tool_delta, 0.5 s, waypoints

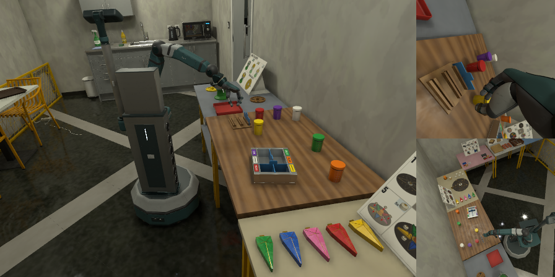R 126 548 1344, 8 87 -48, 99 0 17, 20, tips 15 30 124, 21 64 126, 4 64 126. Base. Camera 691, -3 50 87, 100 6 0

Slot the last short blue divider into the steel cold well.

R499500501500500500500t500500500 B560499488
